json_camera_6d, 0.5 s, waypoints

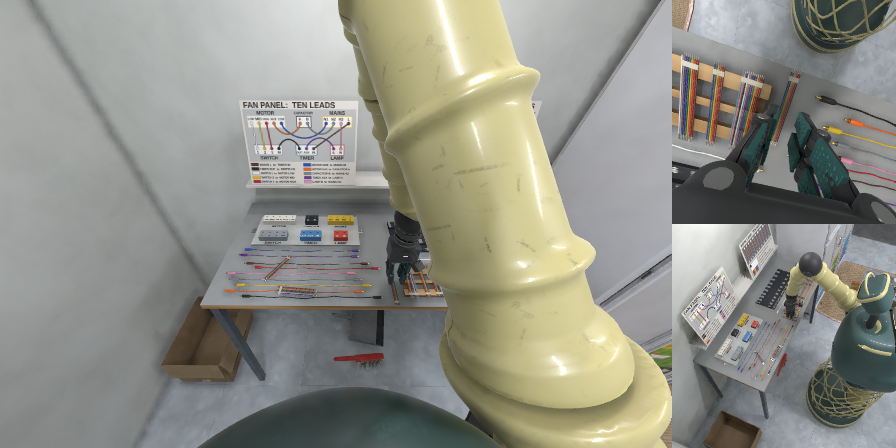R 188 161 706, 0 77 64, -100 0 -1, 23. Base. Head -18 40. Camera 638, 0 -77 -64
{"arm": {"position": [0.188, 0.161, 0.706], "rotation": [0.013, 0.643, -0.766, -1.000, 0.004, -0.013], "gripper": 0.023}, "base": [0.000, 0.000, 0.000], "head": [-0.315, 0.699]}

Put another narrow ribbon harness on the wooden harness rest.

{"arm": {"position": [0.096, 0.138, 0.711], "rotation": [0.572, 0.527, -0.629, -0.820, 0.367, -0.439], "gripper": 0.023}, "base": [0.000, 0.000, 0.000], "head": [-0.315, 0.699]}
